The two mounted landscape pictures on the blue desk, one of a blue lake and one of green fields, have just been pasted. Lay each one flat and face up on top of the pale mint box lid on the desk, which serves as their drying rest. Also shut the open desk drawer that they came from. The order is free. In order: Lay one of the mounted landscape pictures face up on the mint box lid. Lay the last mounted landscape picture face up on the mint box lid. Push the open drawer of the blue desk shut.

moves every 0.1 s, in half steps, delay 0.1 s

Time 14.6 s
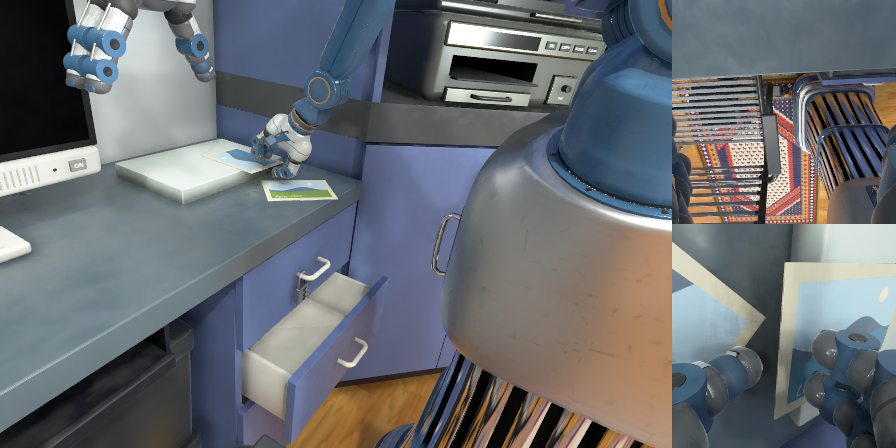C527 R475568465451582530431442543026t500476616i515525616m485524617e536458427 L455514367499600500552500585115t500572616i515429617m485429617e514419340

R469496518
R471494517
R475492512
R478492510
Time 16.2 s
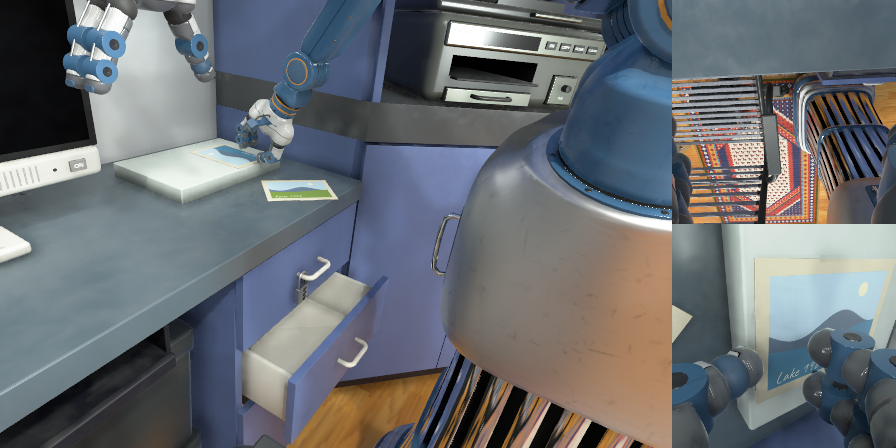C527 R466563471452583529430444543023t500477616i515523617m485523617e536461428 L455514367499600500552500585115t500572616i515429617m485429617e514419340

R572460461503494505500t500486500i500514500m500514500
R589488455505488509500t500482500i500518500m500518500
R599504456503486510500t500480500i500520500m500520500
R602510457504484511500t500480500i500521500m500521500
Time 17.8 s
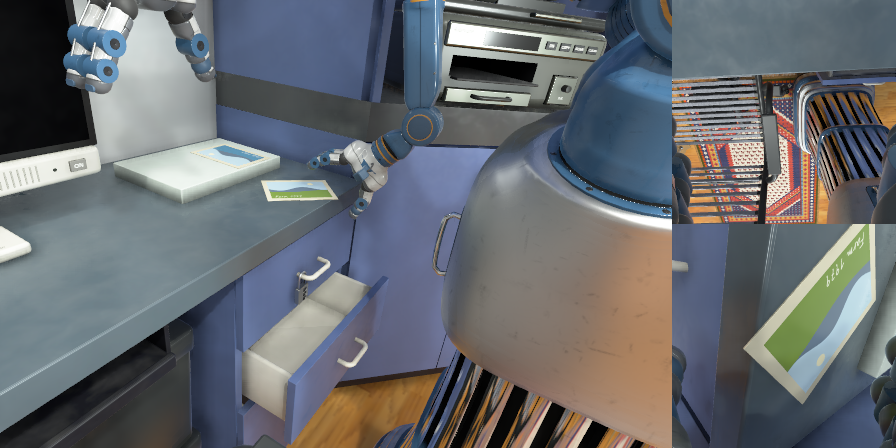C527 R512574450434572523433430525113t500431616i515567617m485567617e542459440 L455514367499600500552500585115t500572616i515429617m485429617e514419340

R478556506
R481552504
R491538501
R501522497
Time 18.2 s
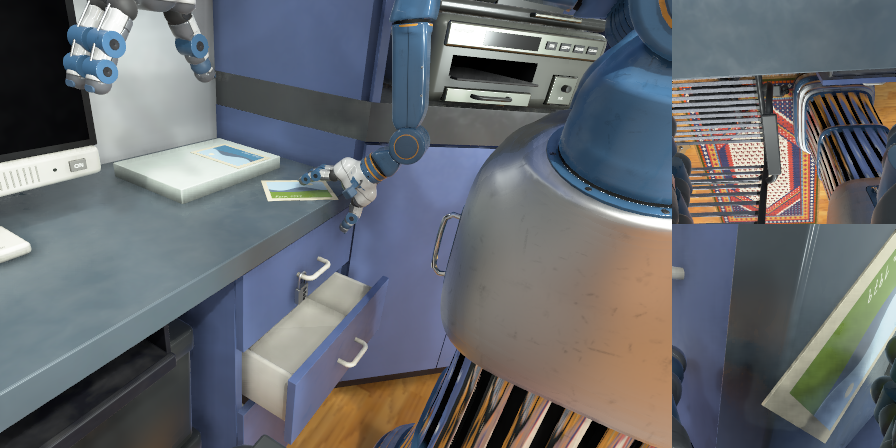C527 R508585452434572523433430525113t500431616i515567617m485567617e539469441 L455514367499600500552500585115t500572616i515429617m485429617e514419340

R518510487
R534504478
R541502471
R543502470
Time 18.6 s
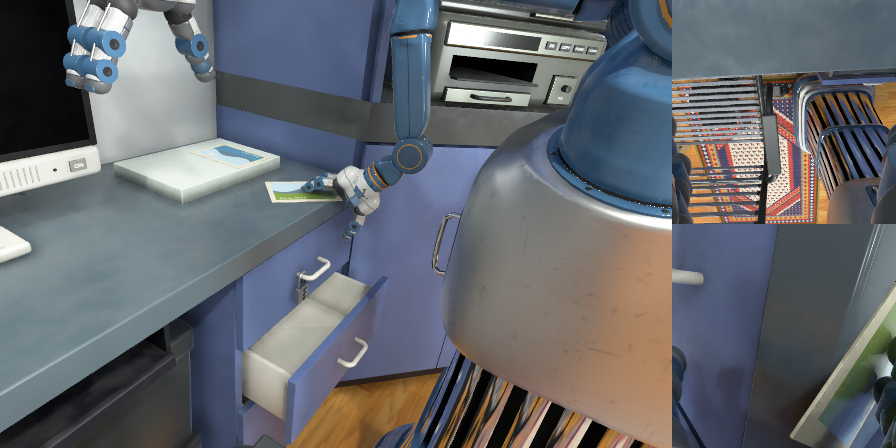C527 R512587450434572524433430525114t500431616i515568617m485568617e539473441 L455514367499600500552500585115t500572616i515429617m485429617e514419340

R541502471i500499501
R539502475
R523492484m500499501
R506484494
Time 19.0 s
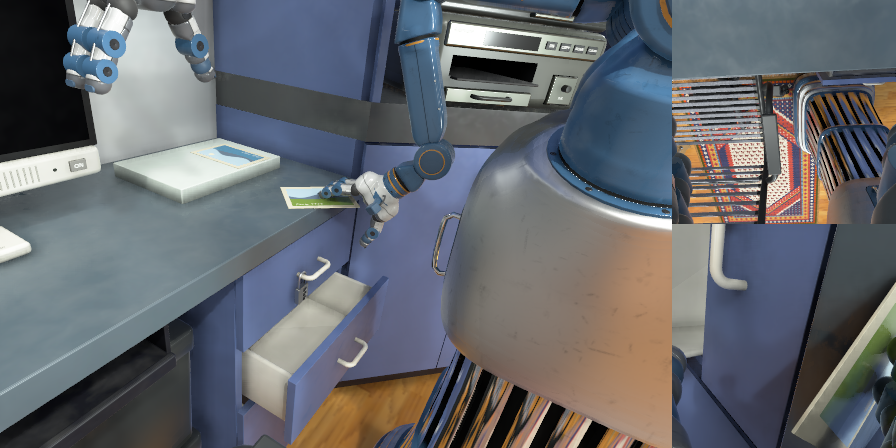C527 R521587444434572523433430525114t500431616i515568617m485568617e539475440 L455514367499600500552500585115t500572616i515429617m485429617e514419340

Ri500499500
R499498498
hold
hold
R499496503502496508500t500503500i500498500m500498500
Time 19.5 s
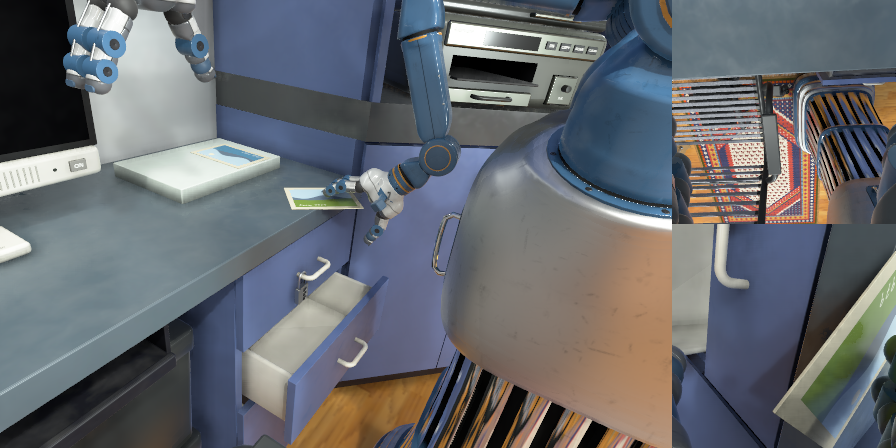C527 R522585443434572523433430525113t500431616i515566618m485567618e539473440 L455514367499600500552500585115t500572616i515429617m485429617e514419340

R500490507505492516500t500508500i500492500m500493500
R501492509504490519500t500512500i500489500m500489500
R500494507504488519500t500511499i500489499m500490499
R501494509504490519500t500511499i500489499m500490499
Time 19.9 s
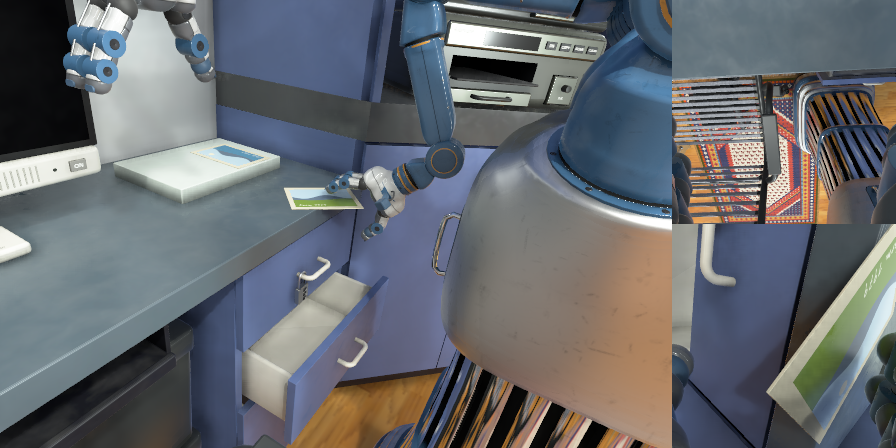C527 R522583445427565522438424520100t500438616i515560618m485561618e540475443 L455514367499600500552500585115t500572616i515429617m485429617e514419340

R502494508504490519500t500511500i500489500m500490500
R501492509504490519500t500512500i500488500m500489500e510530517
R498492508504490519500t500512500i500487500m500488500
R500492507504490519500t500512500i500488500m500489500
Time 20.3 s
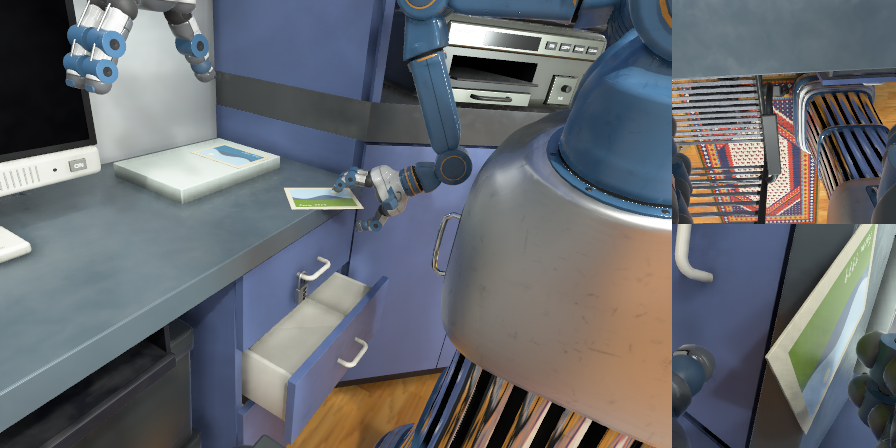C527 R522581447417553517448415513076t500450616i515549617m485550618e542481446 L455514367499600500552500585115t500572616i515429617m485429617e514419340

R501492509505490520500t500512500i500488500m500488500
R502494511504490519500t500512500i500488500m500488500
R499494510503490517500t500512500i500488500m500488500
R494496506503494512500t500512500i500488500m500487500
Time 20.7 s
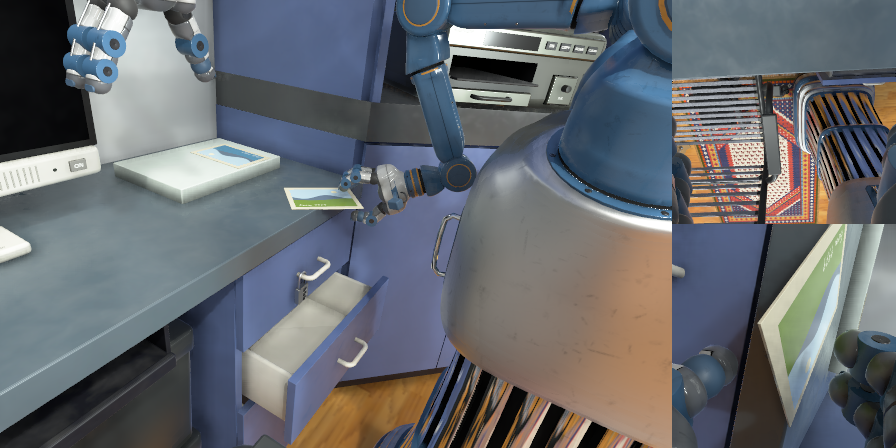C527 R523580449409540512460408506051t500463616i515536617m485538618e544487449 L455514367499600500552500585115t500572616i515429617m485429617e514419340

R494500501t500512500i500488500m500487500
Rt500503499i500497499m500495499
Rt500509496i500492497m500492497
Rt500504500i500496500m500495500
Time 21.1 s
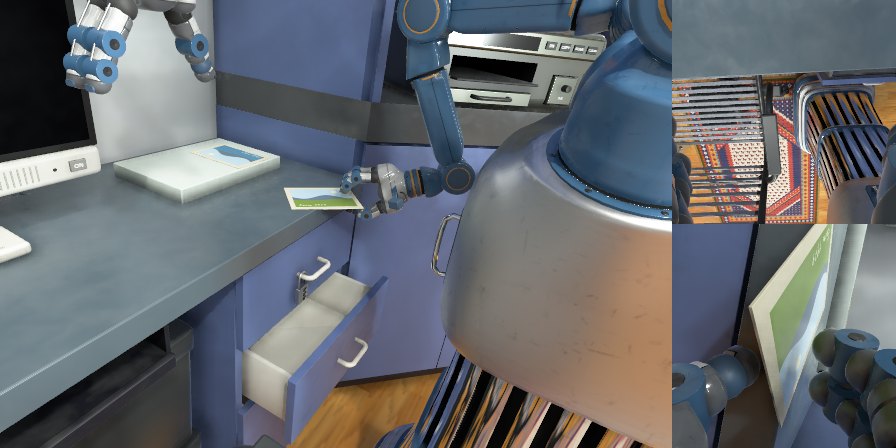C527 R522579451407535510465406504027t500475616i515524618m485526618e544488450 L455514367499600500552500585115t500572616i515429617m485429617e514419340

Rt500506498i500495498m500494498
Rt500511495i500491496m500490496
Rt500502501i500497501m500497500
Rt500501502m500498502
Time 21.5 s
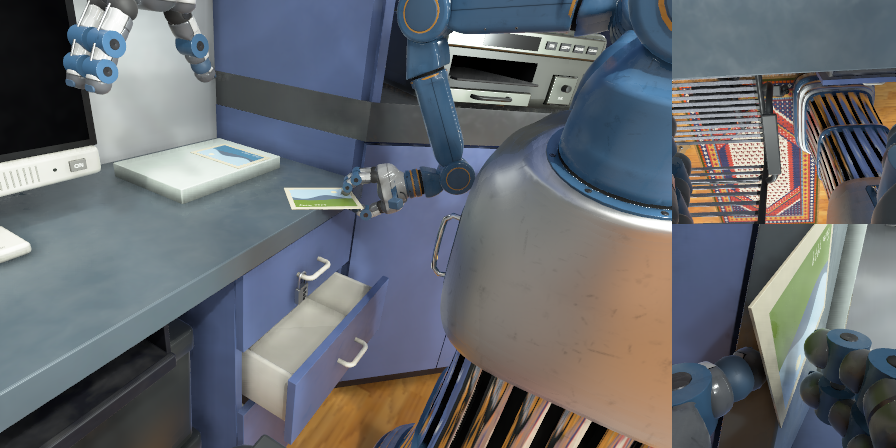C527 R522579451407535510465406504016t500481614i515519616m485520616e544488450 L455514367499600500552500585115t500572616i515429617m485429617e514419340

Rt500499504i500500503
Rt500502502i500497501m500498501
Rt500504501i500495500m500495500
Rt500505500i500494501m500494501
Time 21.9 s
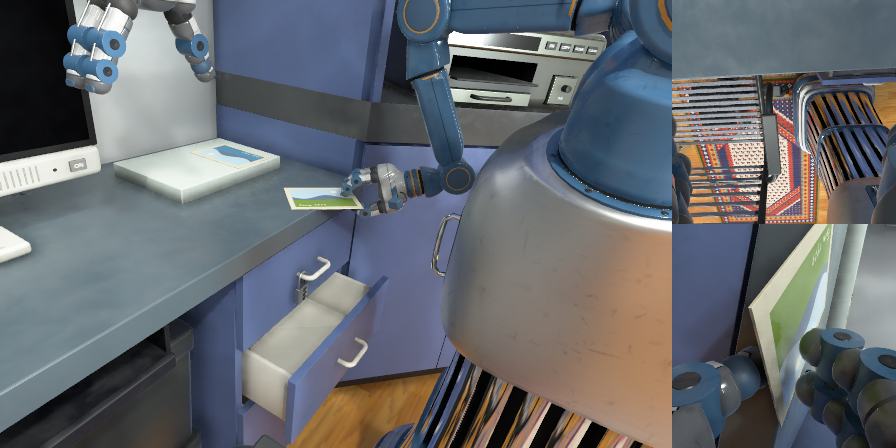C527 R522579451407535510465406504012t500483616i515518618m485518618e544488450 L455514367499600500552500585115t500572616i515429617m485429617e514419340

Rt500506500i500493503m500493503
Rt500506500i500493502m500493502
Rt500505499i500492499m500492499
Rt500504498
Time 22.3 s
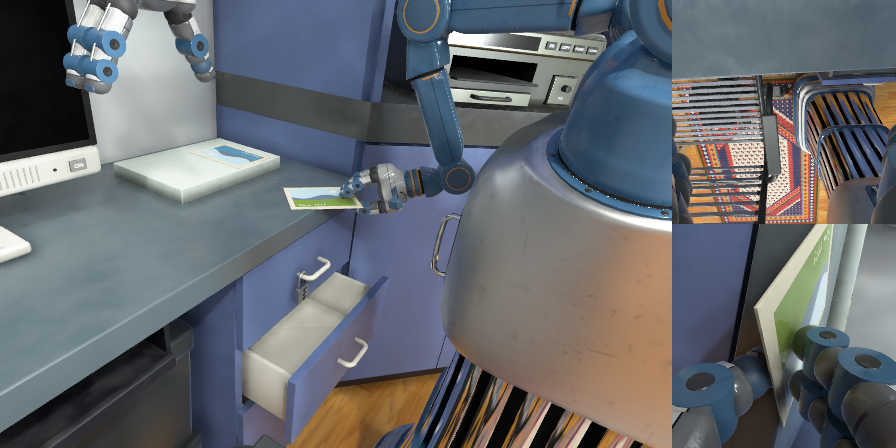C527 R522579451407535510465406504003t500488617i515513621m485514621e544488450 L455514367499600500552500585115t500572616i515429617m485429617e514419340

Rt500506495i500493496m500493496
Rt500507494
Rt500507495
R499496498
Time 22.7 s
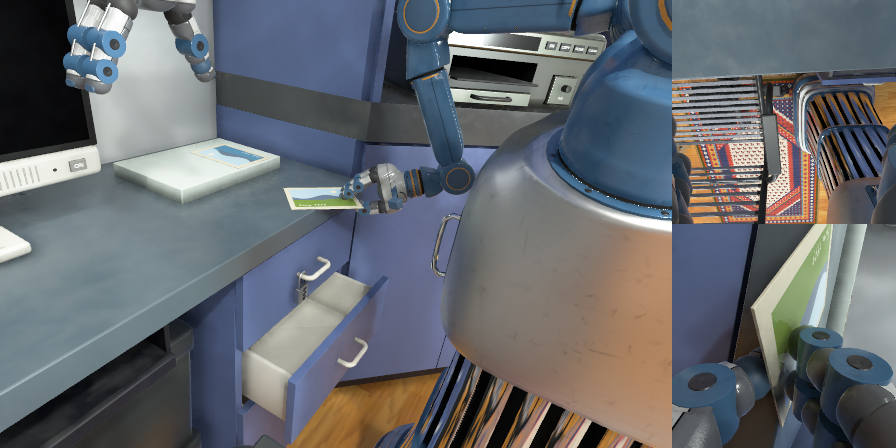C527 R522579451407535510465406504000t500489616i515511620m485511620e544488450 L455514367499600500552500585115t500572616i515429617m485429617e514419340

R499474498
R496450498
R495440499
R493438500e500436496
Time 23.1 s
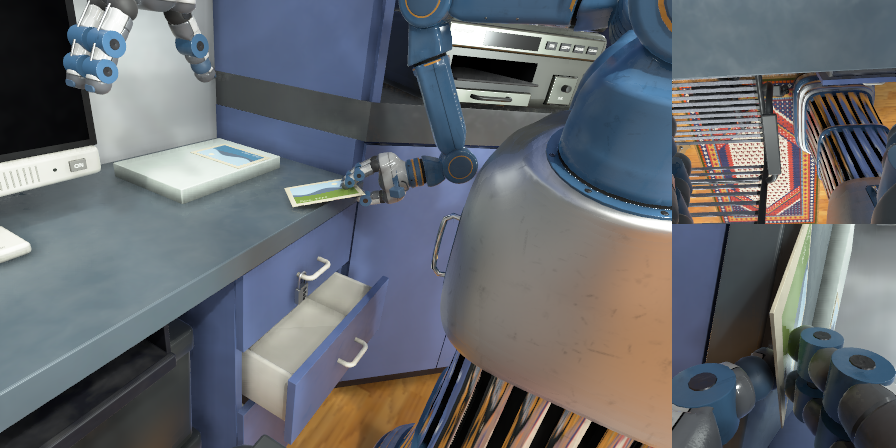C527 R521571451407535510465406504000t500490615i515511620m485511620e544482450 L455514367499600500552500585115t500572616i515429617m485429617e514419340

R487430505
R477420511
R462420510500504500500
R447432505500508500500
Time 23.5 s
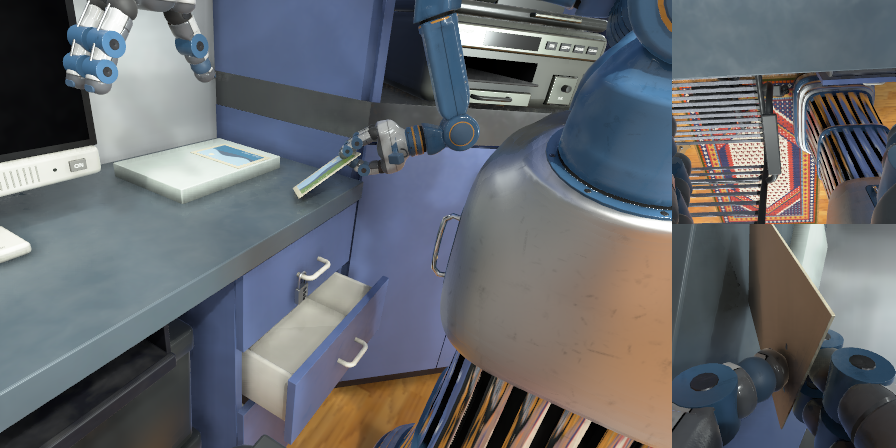C527 R518555453407535510465406505000t500491614i515510620m485511620e545465448 L455514367499600500552500585115t500572616i515429617m485429617e514419340

R425456495500522500500t500503498m500494497e497442460
R407478487502536499500
R397494479502540499500
R397500474500542500500
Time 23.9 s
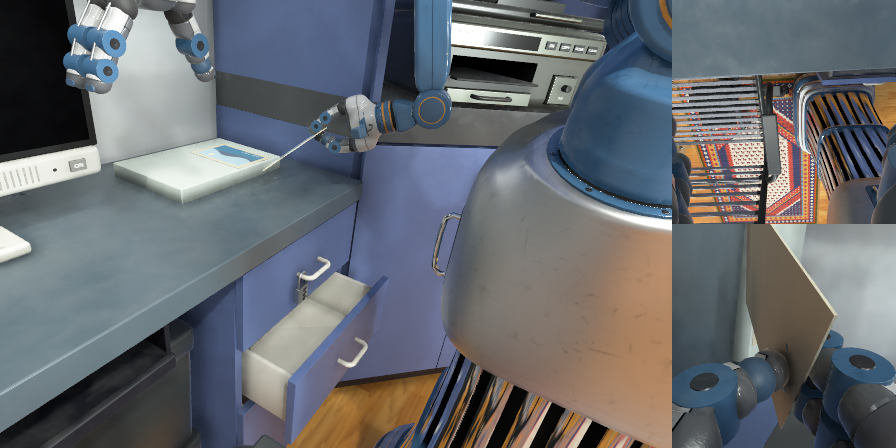C527 R500546452411536528466407511000t500491614i515510620m485510620e544451438 L455514367499600500552500585115t500572616i515429617m485429617e514419340

R397502474500542500500
R397504474500540500500
R397504474502540499500
R397502474502540499500
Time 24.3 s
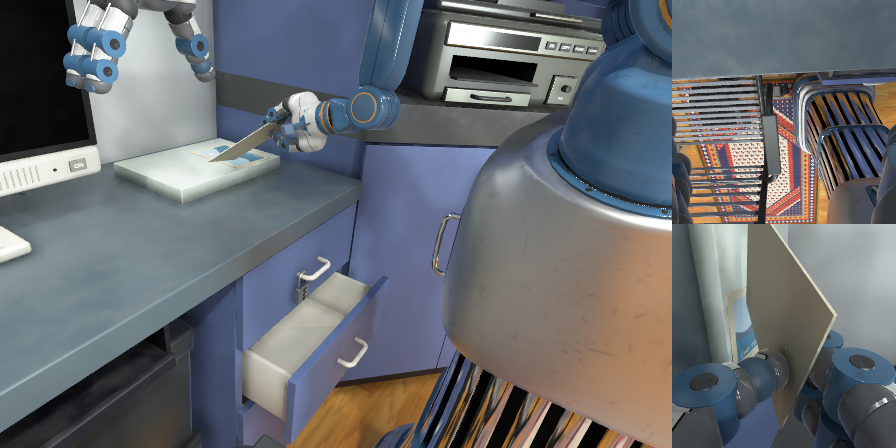C527 R477546447423535554471406521000t500491614i515510620m485510620e538452424 L455514367499600500552500585115t500572616i515429617m485429617e514419340

R399506478500538500500
R405510484500536500500
R420516498500522500500
R440524512
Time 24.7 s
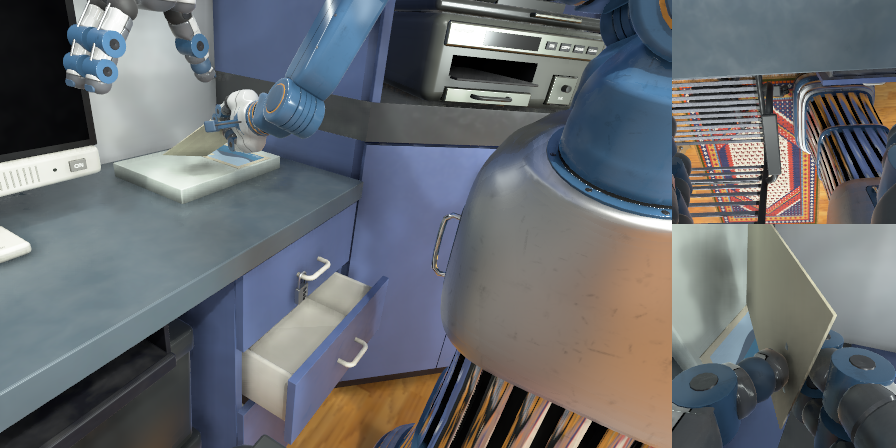C527 R455547444440535572478406528000t500491614i515510620m485510620e532464411 L455514367499600500552500585115t500572616i515429617m485429617e514419340

R475534505498502497500t500502499i500494497
R504542491494500494500
R515544482491500492500
R515546482490500490500
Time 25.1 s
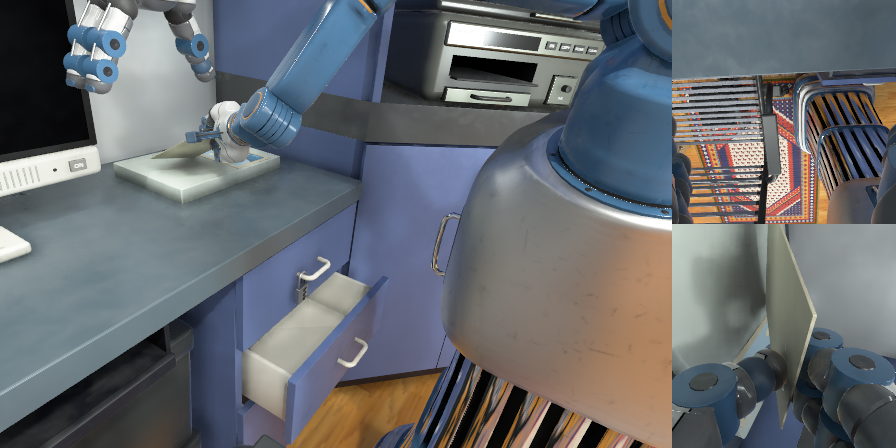C527 R451554444443540572476408531000t500491614i515510620m485510620e530474411 L455514367499600500552500585115t500572616i515429617m485429617e514419340

R513546486487498489500
R511544487487500489500
R507546489486500487500
R504546491486500487500
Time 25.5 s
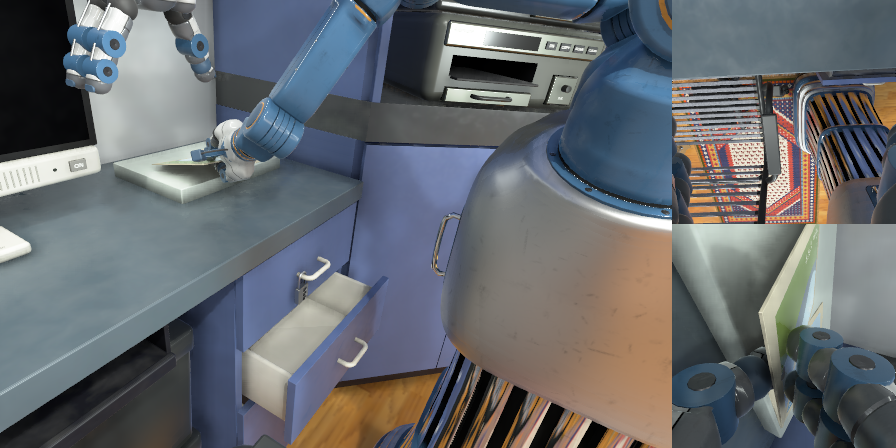C527 R454563441446551567469414540000t500489616i515510620m485511620e530476412 L455514367499600500552500585115t500572616i515429617m485429617e514419340

R501530495491500492500
hold
Rt500508496i500495498
hold
R500504500t500506497i500496498m500496498
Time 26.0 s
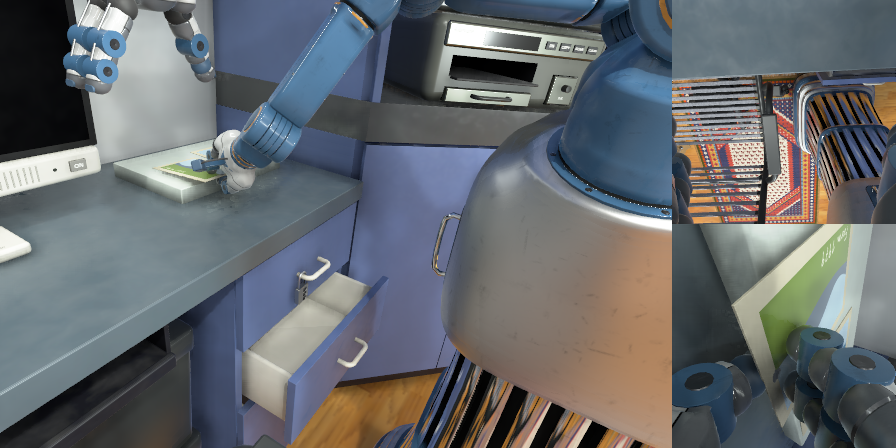C527 R454568440448557564465418544001t500486617i515511620m485511620e530479414 L455514367499600500552500585115t500572616i515429617m485429617e514419340

R500510504494500494500t500502499i500499499m500498499
R501516506487500489500t500499500i500501499m500501499
R500516504484500488500t500499500i500504499m500502498
R498514501486500487500t500500499i500503497m500505499
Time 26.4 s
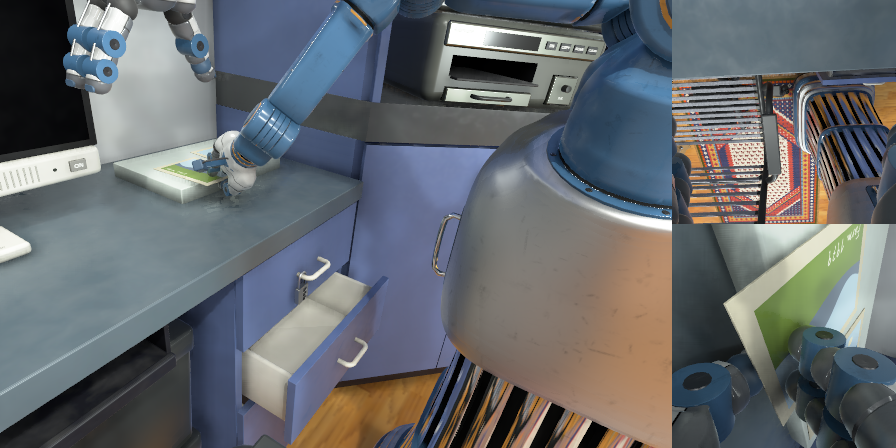C527 R455570441451563561461422549006t500483618i516512620m485512620e531479416 L455514367499600500552500585115t500572616i515429617m485429617e514419340

R497508499491500492500t500500498i500504498m500503498
R501506497t500497498i500506498m500506498
R509504492494500494500t500492497i500510498m499511498
R520502486488500491500t500492497i499510498m499511498
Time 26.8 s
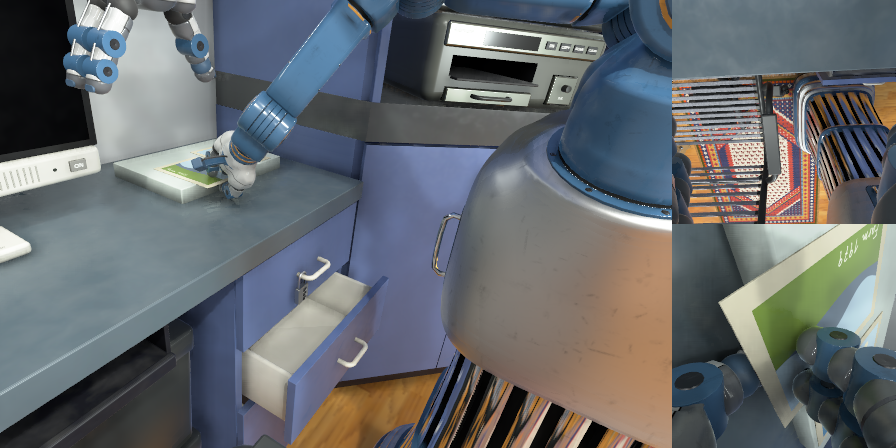C527 R455571441454568557457427553013t500481617i516517618m485517618e531479418 L455514367499600500552500585115t500572616i515429617m485429617e514419340

R522498487486500487500t500495499i499509498m499508498
R521492488485500486500t500499500i500502500m500502500
R508484493483502487500i500499501m500498501
R496478500484500488500
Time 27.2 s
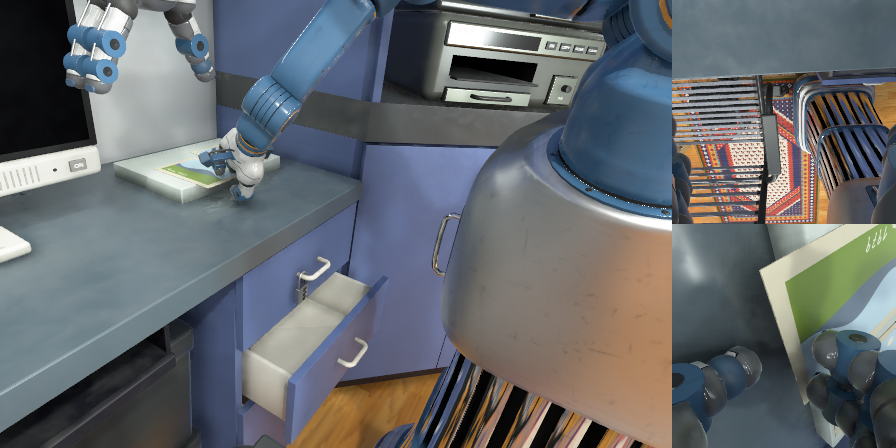C527 R460570439461578549451438561027t500475615i515525616m484525617e532473422 L455514367499600500552500585115t500572616i515429617m485429617e514419340

R481484511491500492500
R469490518
R466496517
R468496516
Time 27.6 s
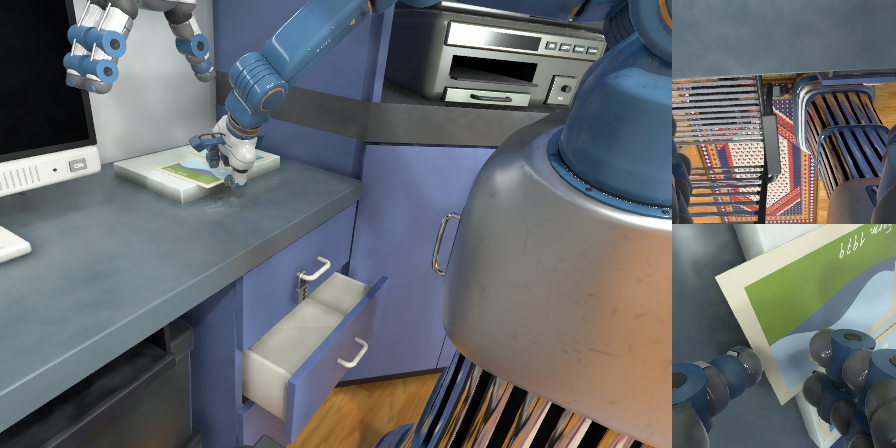C527 R455566442465583544449444565024t500476616i515523617m484523618e533474427 L455514367499600500552500585115t500572616i515429617m485429617e514419340

R475494512
R481492511
R482494508
R483498507
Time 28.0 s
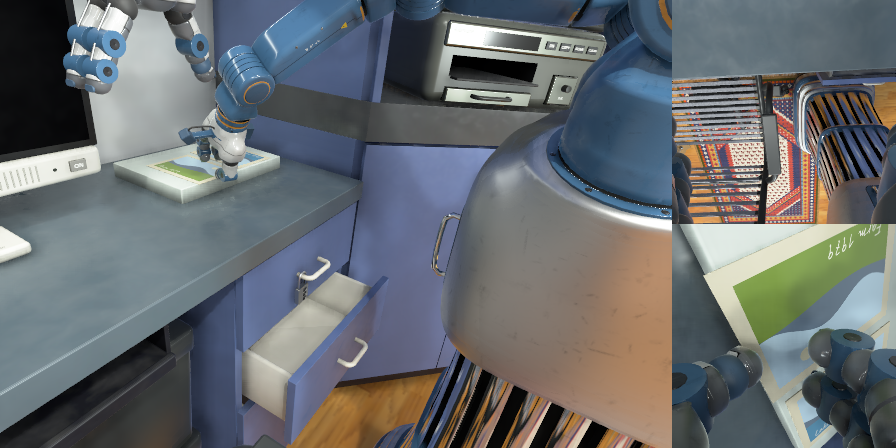C527 R450564445465583544449444565024t500476616i515523617m484522618e533478427 L455514367499600500552500585115t500572616i515429617m485429617e514419340

R485500506
R489500504
R500498496
R514496487
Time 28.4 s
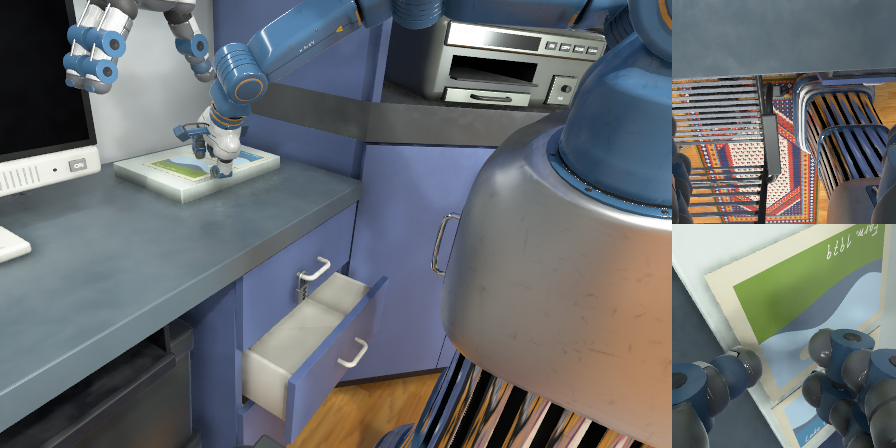C527 R448564447465583544449444565024t500476616i515523617m484522618e533481426 L455514367499600500552500585115t500572616i515429617m485429617e514419340

R512496488
hold
hold
hold
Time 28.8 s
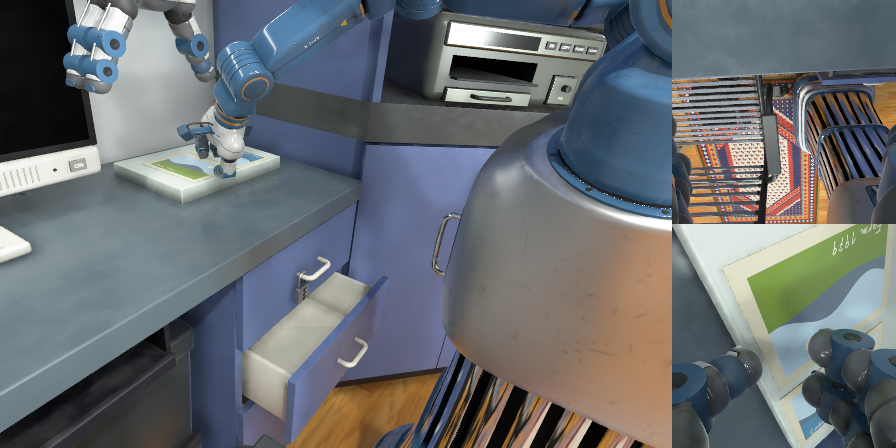C527 R450563445465583544449444565024t500476616i515523617m484522618e533478427 L455514367499600500552500585115t500572616i515429617m485429617e514419340

R533482481500498500500t500505500i500495500m500495500
R571466468500496500500
R597476476503486501500m500494500
R611498491504476502500t500505500i500495500m500494500
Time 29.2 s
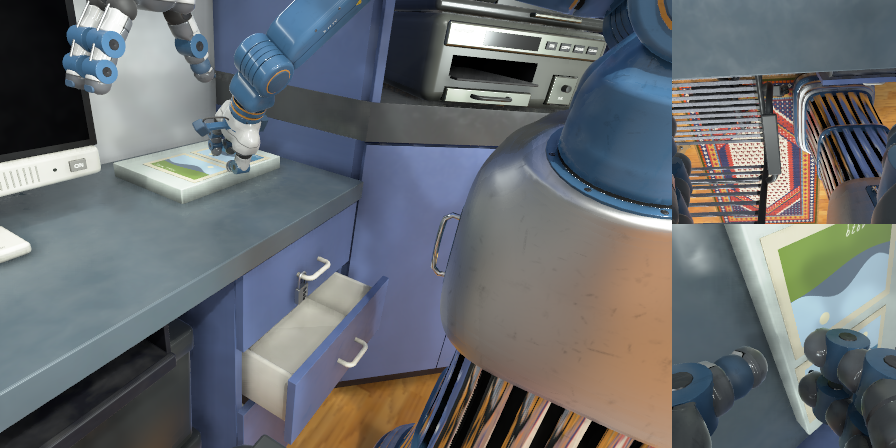C527 R460559441463582543447443563017t500479616i515520617m484519618e535466429 L455514367499600500552500585115t500572616i515429617m485429617e514419340

R623510500501472502500t500505500i500495500e543426547
R629512499500470500500t500501500i500499500m500498499e550448566
R632510497501470502500t500507496i500494497m500493496e554464577
R632508497501468502500t500501499i500499499m500498499e557478582
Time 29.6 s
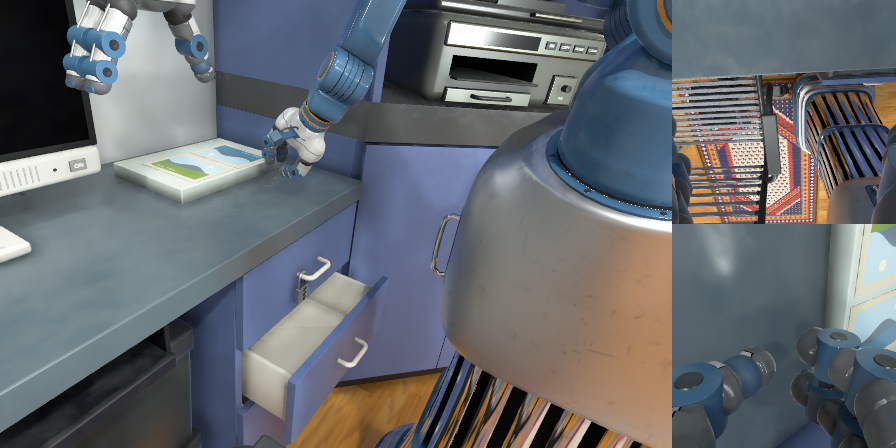C527 R487560441453581535436441549010t500483616i515516618m484515618e543450437 L455514367499600500552500585115t500572616i515429617m485429617e514419340

R631514498501468502500t500506497i500494498m500494498e557498587
R630524496501468502500t500509495i500492496m500492496e556518588
R617546490500470500500t500513492i500489493m500489493e541548578
R600574486501478497500t500509494i500492495m500492495e521580564
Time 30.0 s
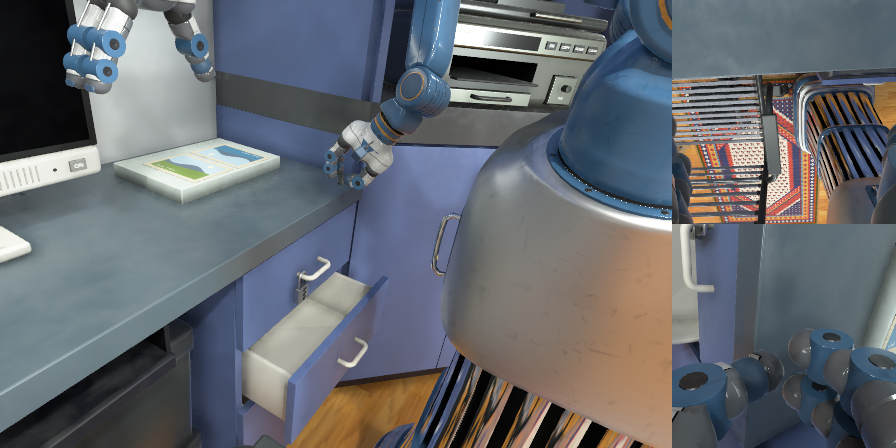C527 R516564440445580524427440532000t500490612i515510615m484509615e555449453 L455514367499600500552500585115t500572616i515429617m485429617e514419340

R575600482499484494500t500493505i500505504m500507504
R552614479498490492500i500507505
R542620478498492492500
R539622475498494492500
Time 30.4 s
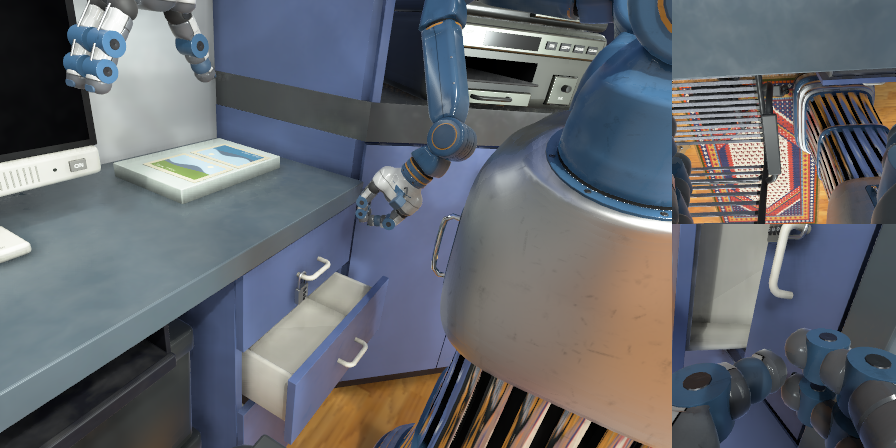C527 R531586436446583516421444524000t500488614i515511616m484511616e555471462 L455514367499600500552500585115t500572616i515429617m485429617e514419340

R539622475498494492500
R540622477499492491500
R541624479499492491500
R537624476498494492500
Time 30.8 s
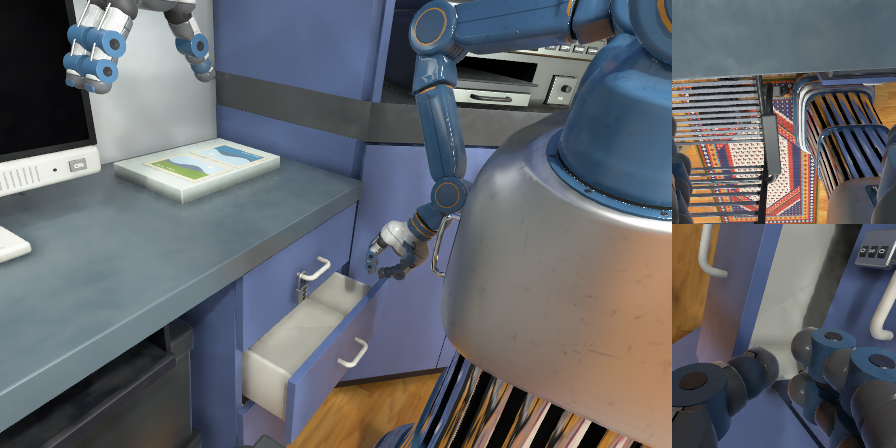C527 R540613431450586512417449520005t500485616i515513617m484514617e554497460 L455514367499600500552500585115t500572616i515429617m485429617e514419340

R525616483499496494500
R509604492500496496500e531580482
R490586503
R475568512499500498500
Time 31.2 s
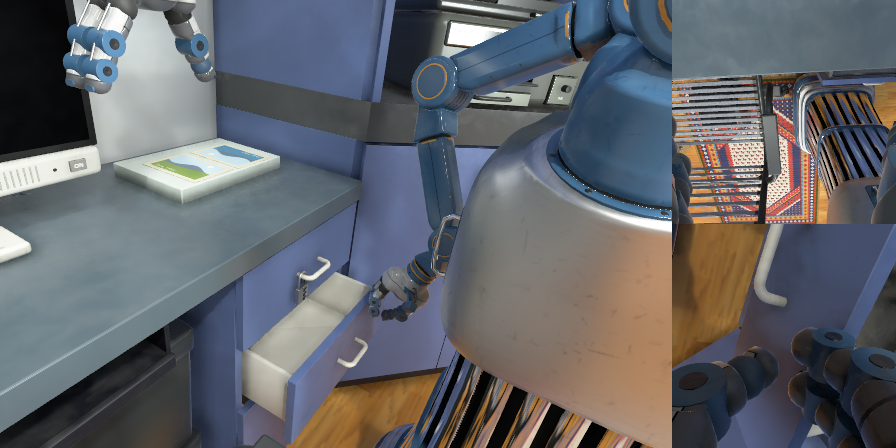C527 R544638428453588510414452518006t500485616i515513617m484514617e558519454 L455514367499600500552500585115t500572616i515429617m485429617e514419340

R463540519499502503500
R452514528502504508500
R444502530505508513500
R438500533506510518500
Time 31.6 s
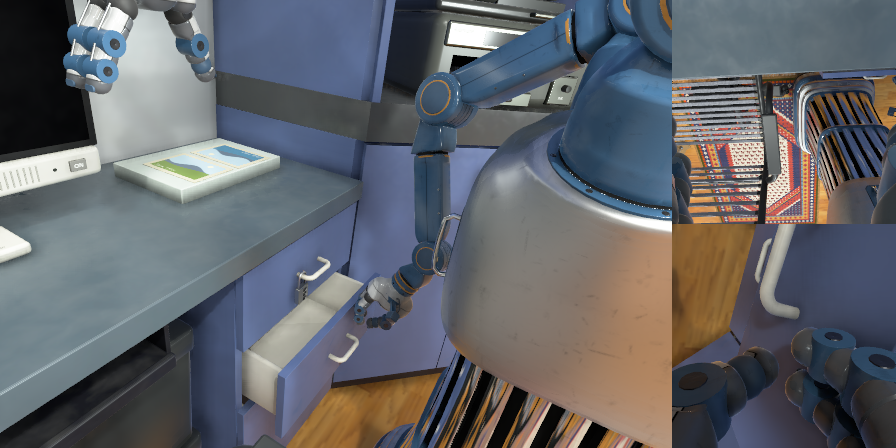C527 R536645432450586512416449519005t500485616i515513617m486512617e561526451 L455514367499600500552500585115t500572616i515429617m485429617e514419340

R435498535505510520500m498503501
R434496538506512522500m498504501
R446496534503508517500m497506502
R462498527m497507503
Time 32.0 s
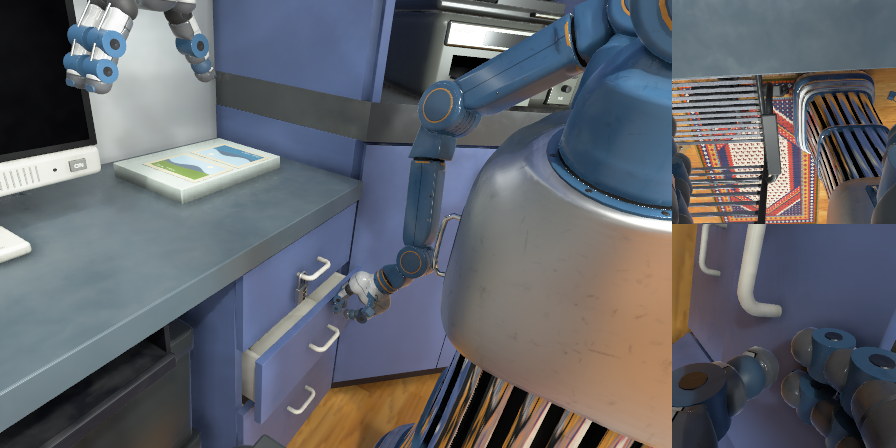C527 R524645439439577519426436523003t500485616i515513617m487509615e563530449 L455514367499600500552500585115t500572616i515429617m485429617e514419340

R473498521m496508504
R477498516m496508504
R479498512m496508504
R483496510m496508503
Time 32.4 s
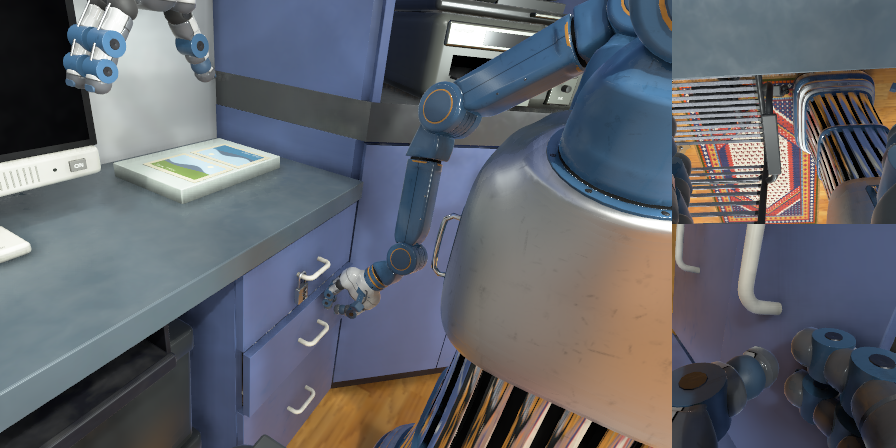C527 R519646443438576519427436523005t500485616i515513617m486512616e563530449 L455514367499600500552500585115t500572616i515429617m485429617e514419340

R486496508m496508503
R488496507
R490498506
R490498506
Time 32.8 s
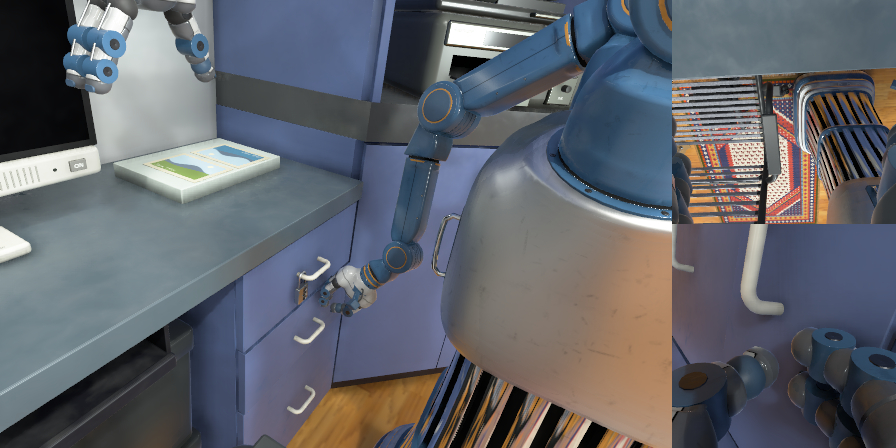C527 R517645444438577519427436523006t500485616i515513617m484514617e562530449 L455514367499600500552500585115t500572616i515429617m485429617e514419340

R491496505
hold
R493496504
R490498503
R490498506m499505502
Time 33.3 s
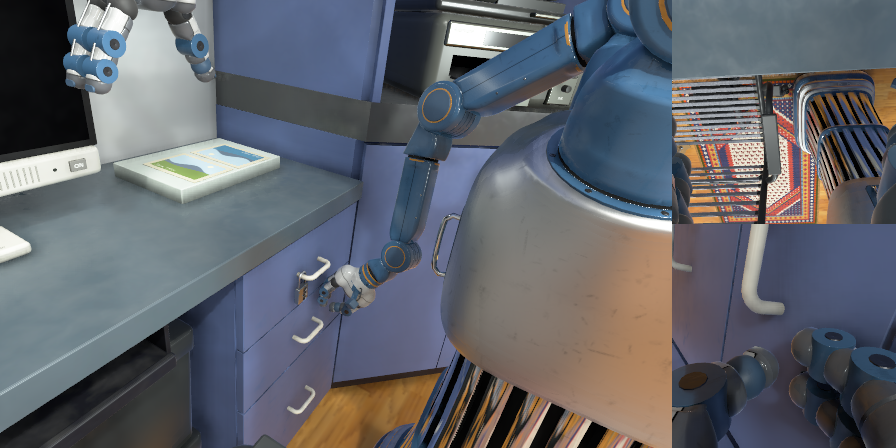C527 R517645444438577519427436523006t500485616i515513617m484514618e562530448 L455514367499600500552500585115t500572616i515429617m485429617e514419340

hold
R490498506
Rm499506503
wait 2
R517490490t500495500i500505500m499512502
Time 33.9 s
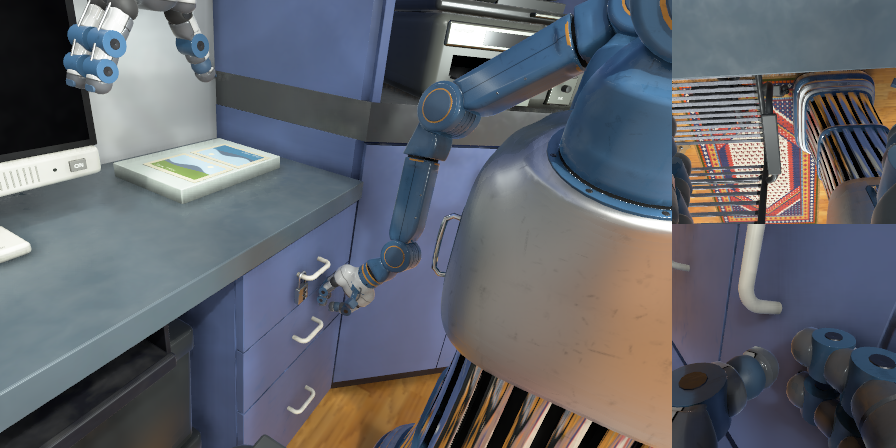C527 R516645445438576519427435523005t500485616i515513617m484513617e562530448 L455514367499600500552500585115t500572616i515429617m485429617e514419340

R541482476t500489500i500510500m499519502
R558484464t500484500i500515500m500517499
R560486463t500481500i500517500m501516498
R560486463t500480500i500519500m501515498
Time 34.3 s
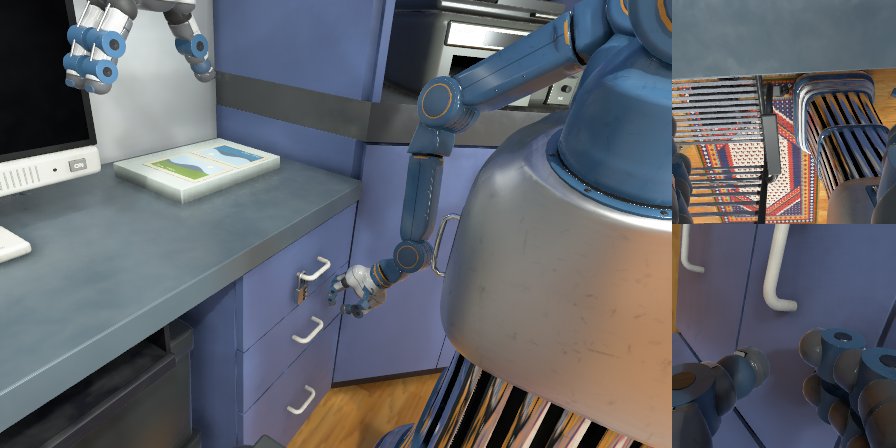C527 R524642440438576519427435523022t500478616i515520617m484526619e563528451 L455514367499600500552500585115t500572616i515429617m485429617e514419340

R554488466t500480500i500521500m501517499
R532494479t500480500i500523501m501519500
Rt500483500i500520500m500517500
R501502497
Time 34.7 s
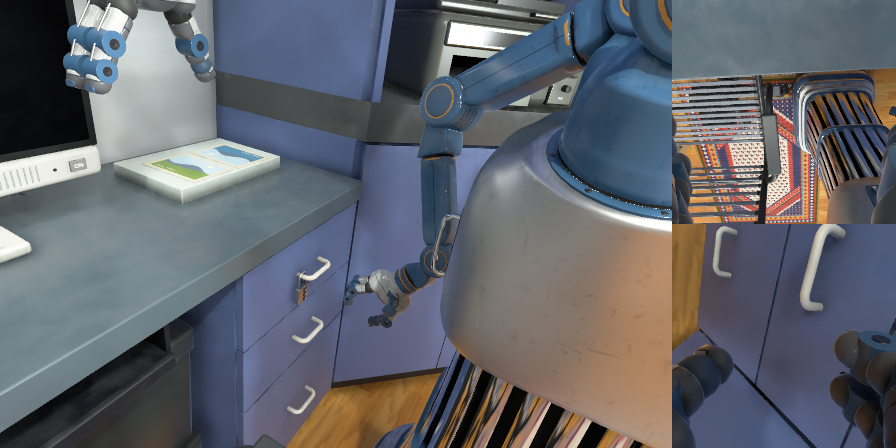C527 R535640434438576519427435523063t500456616i515540618m485542618e564528453 L455514367499600500552500585115t500572616i515429617m485429617e514419340

hold
hold
hold
hold
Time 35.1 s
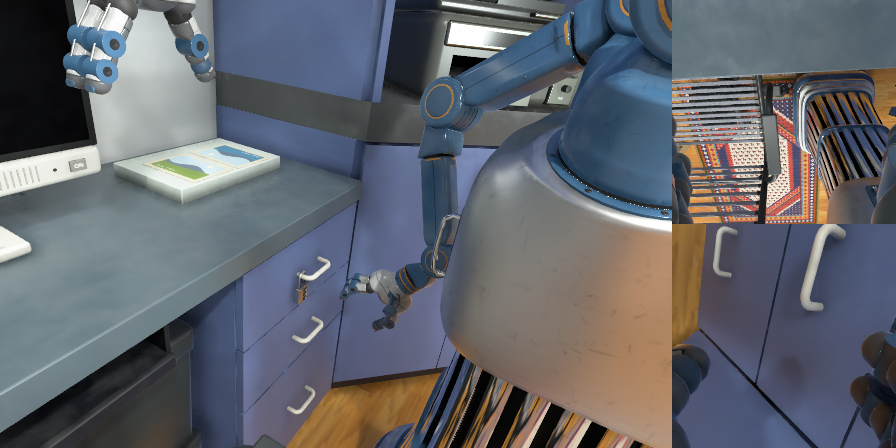C527 R535640434438576519427435523086t500445616i515553617m485553617e564528453 L455514367499600500552500585115t500572616i515429617m485429617e514419340

hold
hold
hold
hold
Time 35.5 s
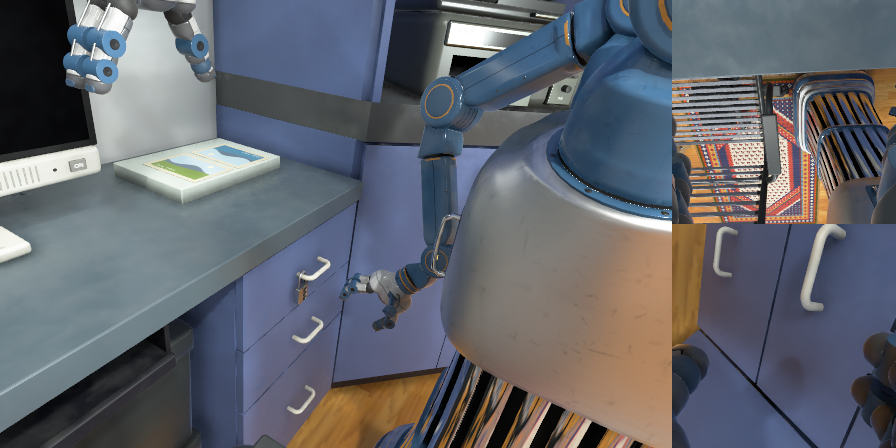C527 R535640434438576519427435523086t500445616i515554617m485554617e564528452 L455514367499600500552500585115t500572616i515429617m485429617e514419340

hold
hold
hold
hold
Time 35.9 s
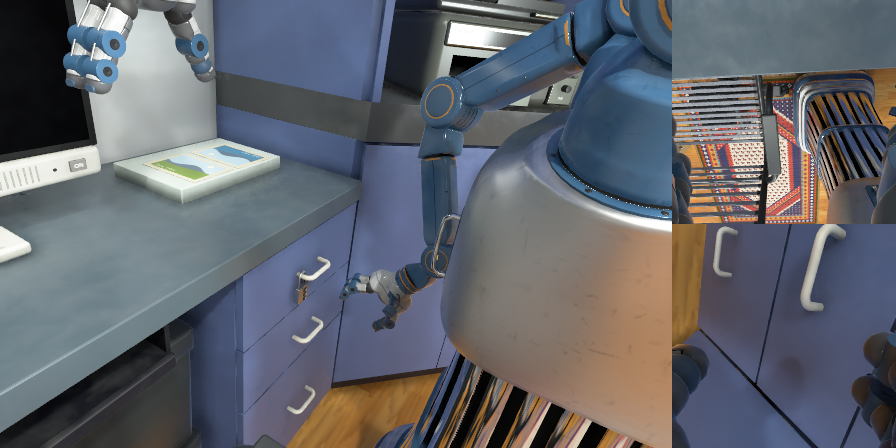C527 R535640434438576519427435523086t500445616i515554617m485554617e564528452 L455514367499600500552500585115t500572616i515429617m485429617e514419340

done
